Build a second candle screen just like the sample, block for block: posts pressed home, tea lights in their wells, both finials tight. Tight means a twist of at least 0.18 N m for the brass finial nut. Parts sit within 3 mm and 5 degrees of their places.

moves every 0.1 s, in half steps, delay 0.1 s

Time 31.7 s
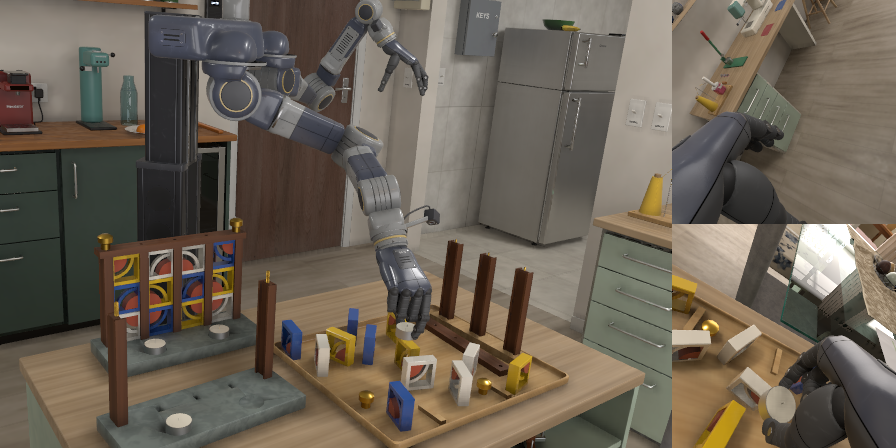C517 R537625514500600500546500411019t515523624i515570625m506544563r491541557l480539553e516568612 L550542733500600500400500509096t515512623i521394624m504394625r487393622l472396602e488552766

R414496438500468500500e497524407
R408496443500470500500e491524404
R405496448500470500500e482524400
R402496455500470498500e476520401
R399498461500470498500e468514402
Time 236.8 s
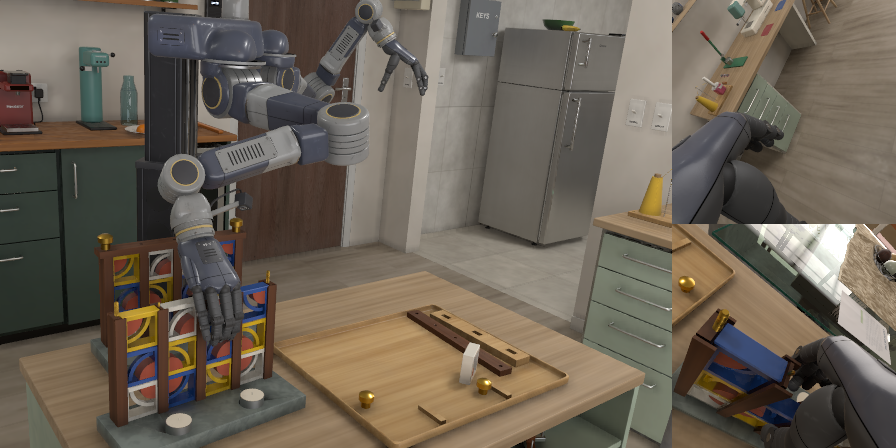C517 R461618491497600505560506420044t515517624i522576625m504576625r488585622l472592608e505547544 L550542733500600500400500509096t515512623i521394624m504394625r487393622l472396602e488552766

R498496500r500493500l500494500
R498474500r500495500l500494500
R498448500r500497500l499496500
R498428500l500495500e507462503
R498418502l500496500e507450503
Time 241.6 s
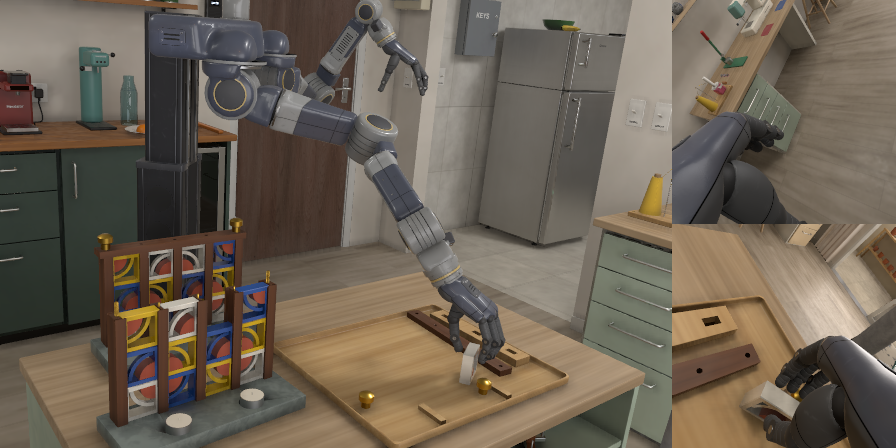C517 R570638524500600499592500461033t515525624i521571625m504574625r488573622l472575609e521558599 L550542733500600500400500509096t515512623i521394624m504394625r487393622l472396602e488552766

Rt501507501i501497501m500496501r500505500l501504500
Rt501509500i501494499m499495500l502504500
Ri501492498m500493497l502504500
Rt502513497i501492498m500493497l502503500
Rt502514497i500493498m500493497l501503500
Rt501514497i500493498m500493497l501503500
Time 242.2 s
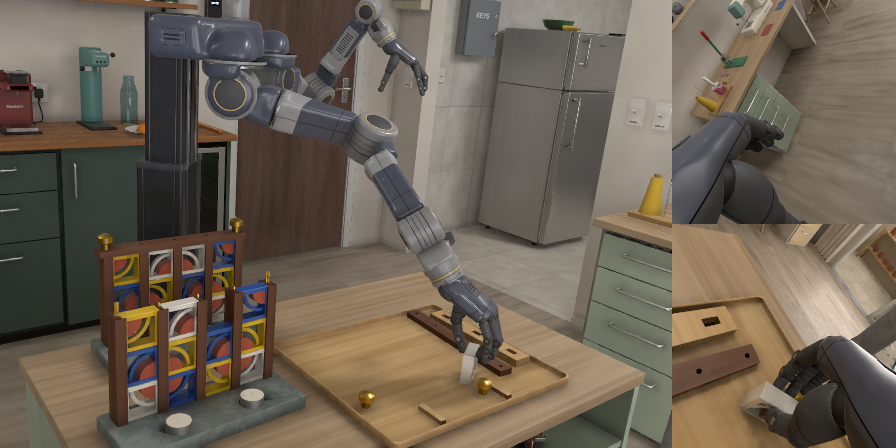C517 R570638524500600499592500461017t516534624i522565624m504566623r488578622l475581609e521558599 L550542733500600500400500509096t515512623i521394624m504394625r487393622l472396602e488552766

Rl500503500
Rl500503500
Rl500503500
Rl500503500
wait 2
R493476497e506478499
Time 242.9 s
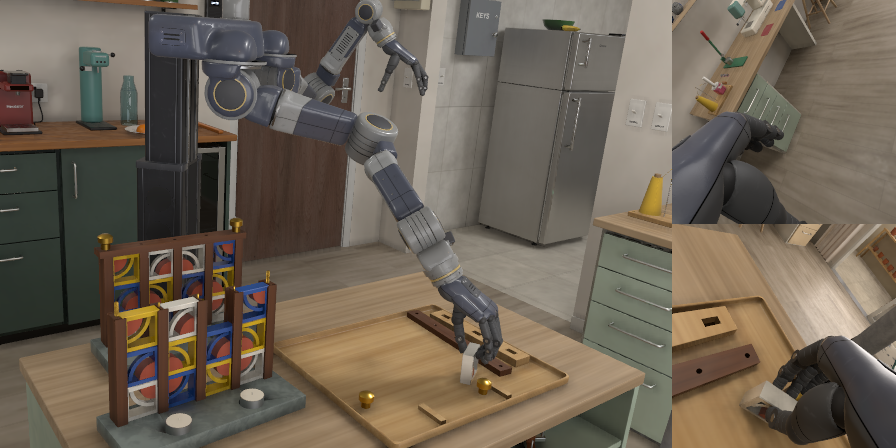C517 R570638524500600499592500461015t517534625i523565624m504565623r488578622l474587609e521558599 L550542733500600500400500509096t515512623i521394624m504394625r487393622l472396602e488552766

R485452495500502500500e507468507
R459442489502504500500e506472509
R432446482502508500500e504474511
R416450476500510500500e505474503
R410454474500510502500e504476499
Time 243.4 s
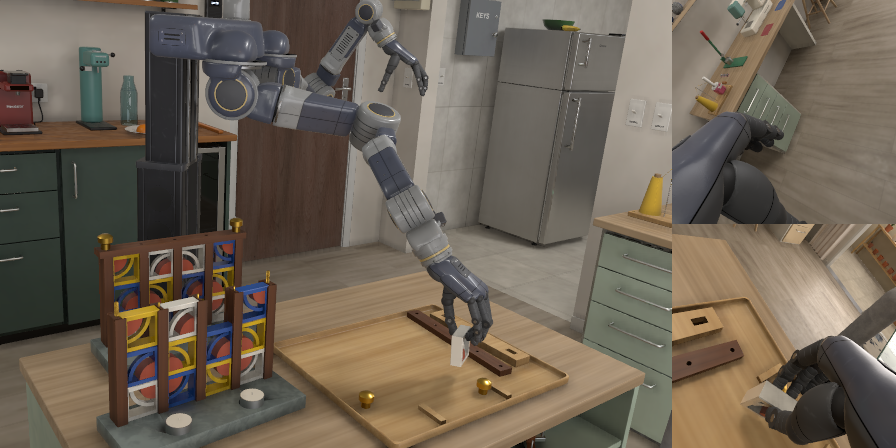C517 R562627522500600500590500457015t517534625i523565624m504565623r488578622l474587609e523551601 L550542733500600500400500509096t515512623i521394624m504394625r487393622l472396602e488552766

R406456472502512502500e504480487
R406456472502512502500e504478479
R408458472500510502500e503480473
R408458472500510502500e503482469
R408456472502512500500e501484463
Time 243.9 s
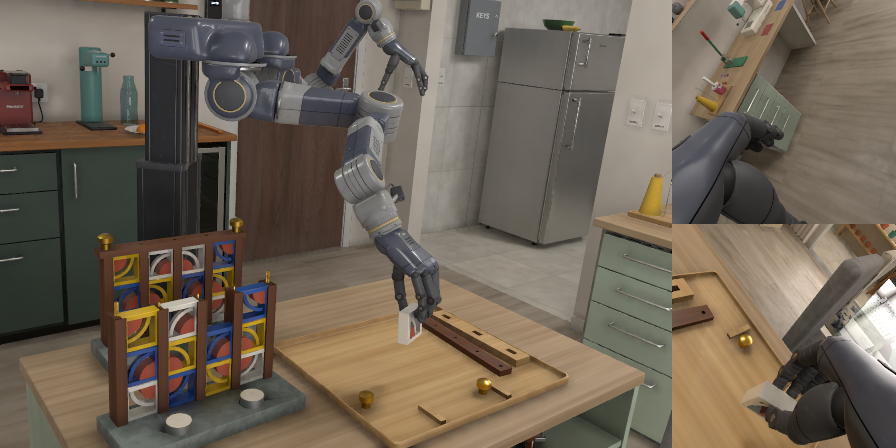C517 R535613513499600500585501447015t517534625i523565624m504565622r488578622l474587609e524544596 L550542733500600500400500509096t515512623i521394624m504394625r487393622l472396602e488552766

R406458474502512500500e501484459
R406458474500510502500e497482450
R406458472500510502500e497484448
R406458472502512502500e493482440
R406458472502512502500e490482435
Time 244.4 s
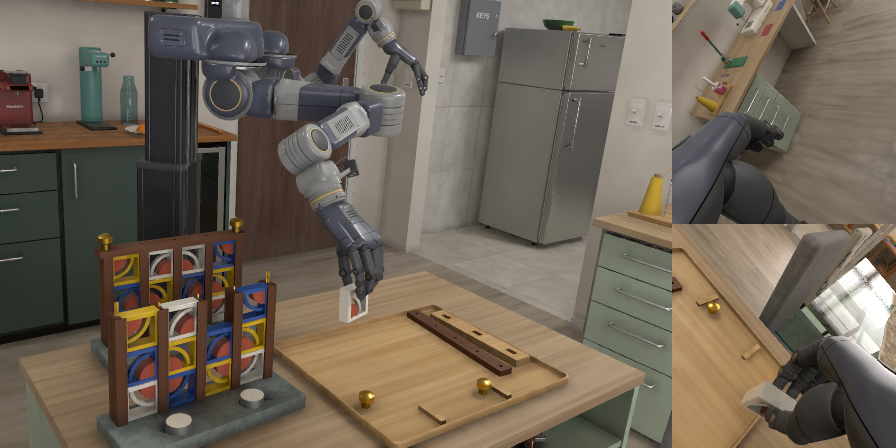C517 R509601506499600501579501438015t517534625i523565624m504565622r488578622l474587609e523539581 L550542733500600500400500509096t515512623i521394624m504394625r487393622l472396602e488552766

R406456474500510500500e484484434
R408456474500510500500e479482431
R408456474502512502500e473480428
R408456474502512502500e469480428
R408458476500510500500e460480426
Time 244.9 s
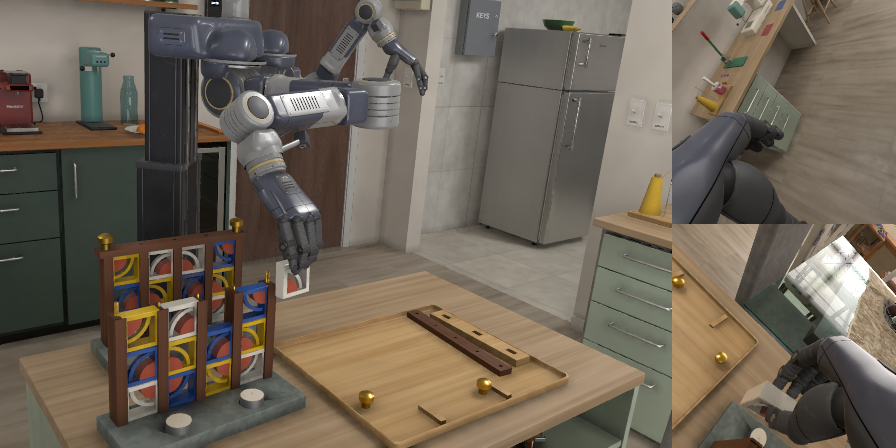C517 R484589498498600502571503430015t517534625i523565624m504565622r488578622l474587609e517534561 L550542733500600500400500509096t515512623i521394624m504394625r487393622l472396602e488552766

R410458476500510500500e457476431
R410468476502510502500e456482435
R419482478502510502500
R450510485500506500500
R483534495
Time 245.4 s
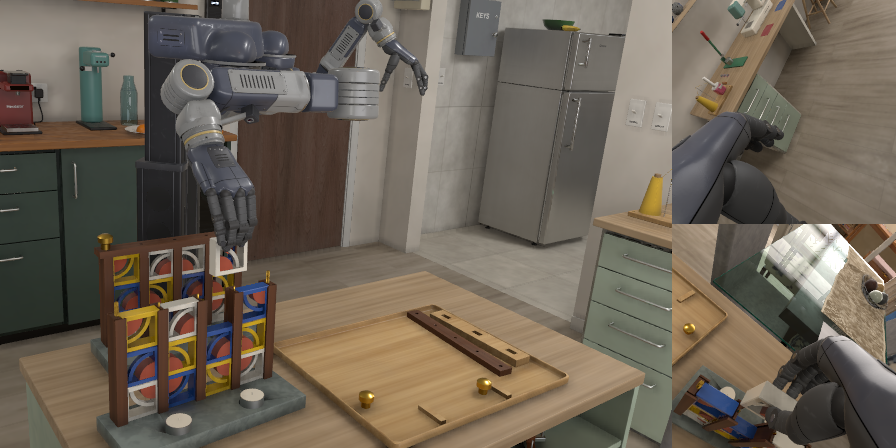C517 R461582491498600503565503424015t517534625i523565624m504564622r488578622l474587609e506531545 L550542733500600500400500509096t515512623i521394624m504394625r487393622l472396602e488552766

R498526500
hold
hold
hold
R496500501
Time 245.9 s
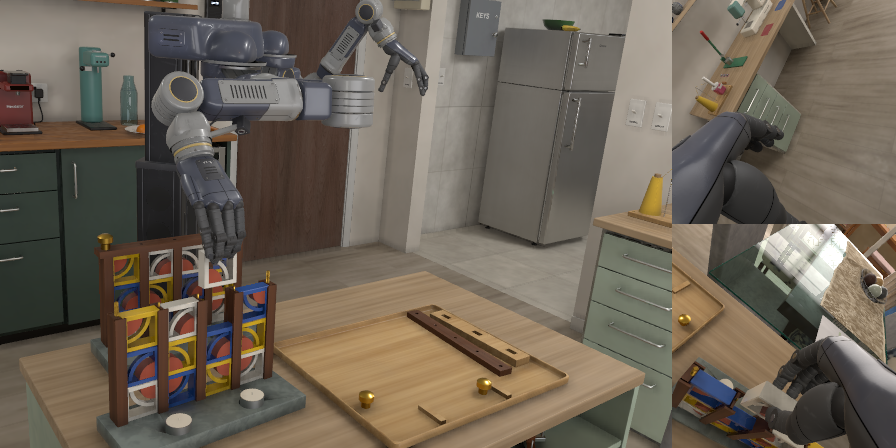C517 R460586491498600503565503424015t517534625i523565624m504564622r488578622l474587609e506533544 L550542733500600500400500509096t515512623i521394624m504394625r487393622l472396602e488552766

R498500500
hold
R500500502
R498500502
hold
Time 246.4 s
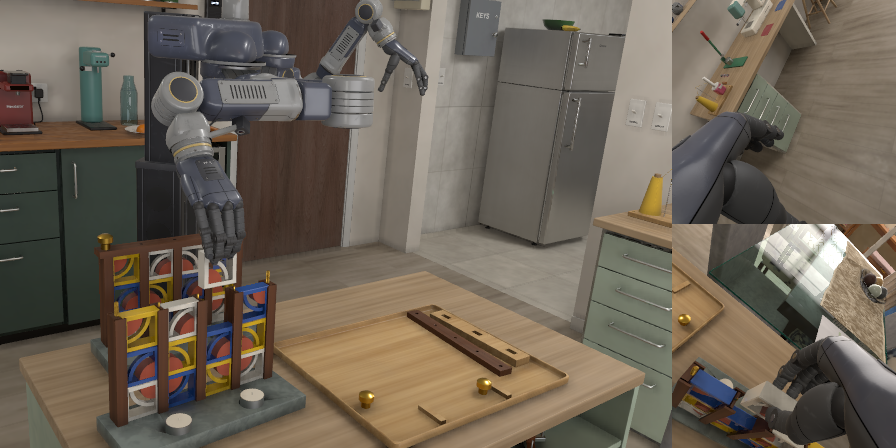C517 R460587491498600503565503424015t517534625i523565624m504564622r488578622l474587609e506533544 L550542733500600500400500509096t515512623i521394624m504394625r487393622l472396602e488552766

hold
R498502500502500502500
R498506498505500503500
R497508496505498503500
R496510499503498504500
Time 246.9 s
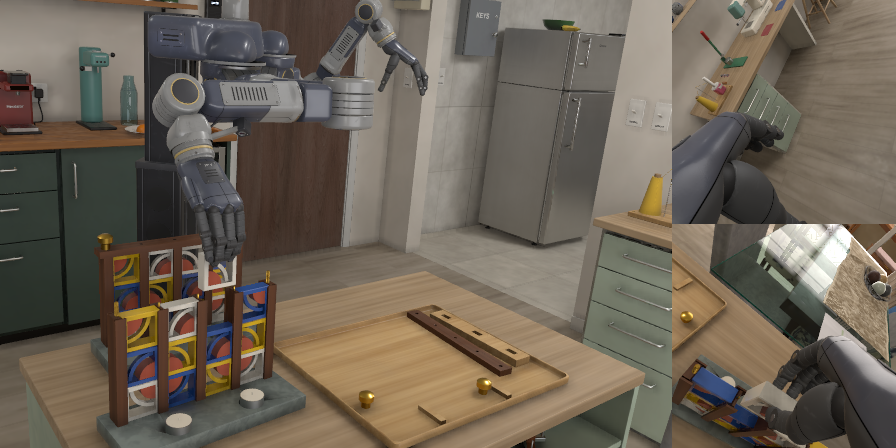C517 R460588491496600505565507424015t517534625i523565624m504564622r488578622l474587609e506534544 L550542733500600500400500509096t515512623i521394624m504394625r487393622l472396602e488552766

R498510500
R498510500
R498508500
R498508500
R498510500
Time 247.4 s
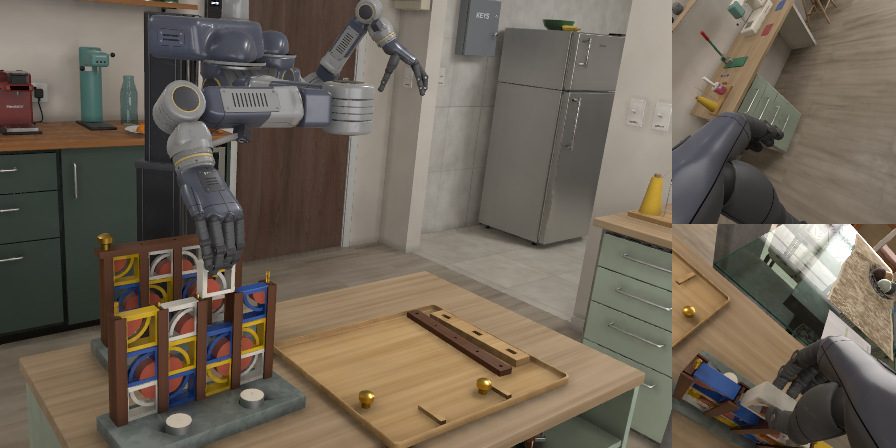C517 R460590491495600506565507424015t517534625i523565624m504564622r488578622l474587609e506536544 L550542733500600500400500509096t515512623i521394624m504394625r487393622l472396602e488552766

R498510500e500500500
R498510500e500500500
R496506501
R496502501
hold
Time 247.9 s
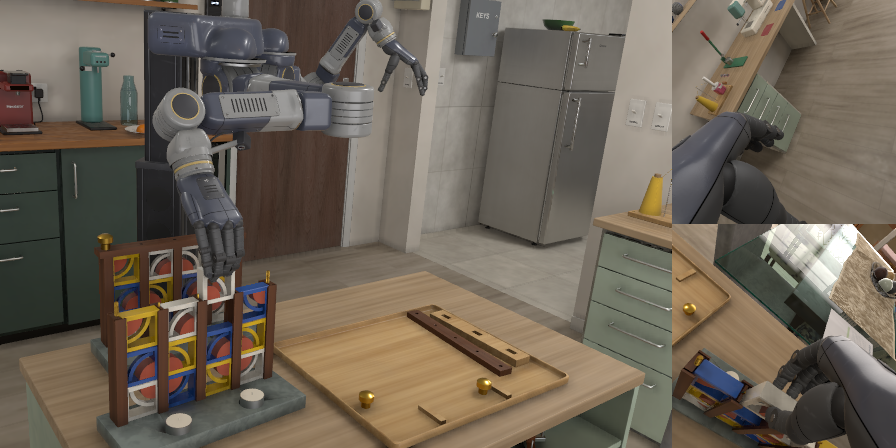C517 R460593491495600506565507424015t517534625i523565624m504564622r488578622l474587609e506537544 L550542733500600500400500509096t515512623i521394624m504394625r487393622l472396602e487552766

hold
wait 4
R498514500
R498532500
R498542500
R498540500
